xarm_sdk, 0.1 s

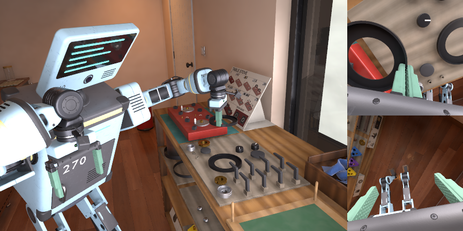R 352 -175 1110, 0 0 -100, 0 -100 0, 110. L 376 521 1022, 0 0 -100, 20 -98 0, 3. Base. Camera 929 -491 1479, -59 74 -33, 79 60 -8
right.set_servo_cartesian([352.0, -175.1, 1109.8, -180.0, 0.0, 0.0])
right.set_gripper_position(850)
left.set_servo_cartesian([375.5, 520.9, 1022.3, 179.8, -0.2, 11.3])
left.set_gripper_position(24)
base.move(0.0, 0.0, 0.0)

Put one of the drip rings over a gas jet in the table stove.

right.set_servo_cartesian([351.6, -175.1, 1109.8, -180.0, 0.0, 0.0])
left.set_servo_cartesian([353.6, 534.6, 1024.2, 179.8, -0.1, 19.3])
left.set_gripper_position(0)
